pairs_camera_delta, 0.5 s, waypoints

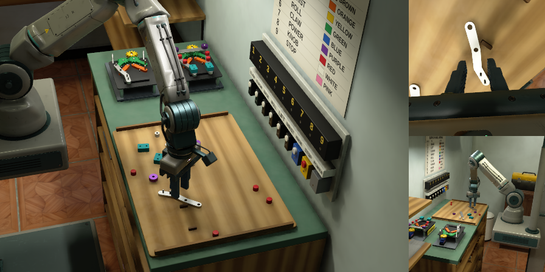R -61 133 1468, -4 79 61, -54 49 -68, 31. Base. Camera 1038, 3 -80 -60

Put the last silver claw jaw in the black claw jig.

position x=-1 y=+18 z=+14 rotation rx=-0.2 ry=+0.5 rz=-0.5 | base forward=+0 left=+0 turn_left=+0.0
